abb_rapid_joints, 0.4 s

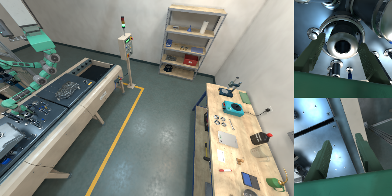R joints -7 2 43 77 120 150 106, 515 -167 324, 14 5 -99, 34 -94 0, 50. L joints 11 42 11 30 149 100 57, 618 361 136, 0 0 -100, -99 -15 0, 72. Torso joints 563. Base. Camera -7 1861 1299, -46 -43 -78, -71 70 3
T_ROB_R: MoveAbsJ [-6.7,1.8,42.8,77.5,120.2,150.1,105.7], vmax, fine, tool0;
T_ROB_R: g_MoveTo 50.2;
T_ROB_L: MoveAbsJ [11.3,42.3,11.0,29.9,149.0,100.1,56.7], vmax, fine, tool0;
T_ROB_L: g_MoveTo 71.7;
Set_torso [563.4];
Set_base [0.0,0.0,0.0];

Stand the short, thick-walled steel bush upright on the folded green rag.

T_ROB_L: MoveAbsJ [11.3,42.2,11.1,30.0,149.0,100.1,56.7], vmax, fine, tool0;
T_ROB_L: g_MoveTo 21.7;
Set_base [0.0,0.1,0.0];
